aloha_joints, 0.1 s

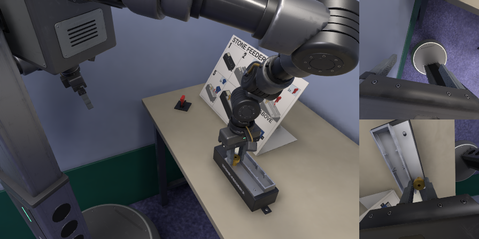R joints 65 69 -120 111 -40 -26 -115, 290 -454 94, 0 0 -100, -84 54 0, 27. L joints -31 -2 -9 134 -49 -93 29, 210 140 126, 18 -8 -98, -43 -90 0, 110. Torso joints 945. Base. Camera -291 -666 739, 62 46 -64, 59 -81 0
[-0.549, -0.028, -0.155, 2.335, -0.847, -1.626, 0.503, 1.00, 1.126, 1.200, -2.102, 1.934, -0.690, -0.447, -2.003, 0.25, 0.945, 0.000, 0.000, 0.000]

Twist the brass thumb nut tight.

[-0.549, -0.027, -0.156, 2.335, -0.849, -1.626, 0.505, 1.00, 1.111, 1.205, -2.077, 1.936, -0.701, -0.449, -1.805, 0.15, 0.945, 0.000, 0.000, 0.000]
